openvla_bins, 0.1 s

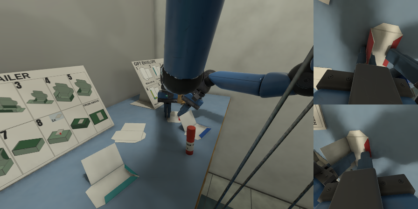R 120 48 733, -54 75 37, 83 55 8, 0. L 55 51 733, 1 94 35, 99 5 -14, 4. Base. Camera 321, -2 -94 -35

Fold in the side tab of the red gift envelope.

129 120 125 128 128 128 14 128 128 128 128 128 128 0 128 128 128
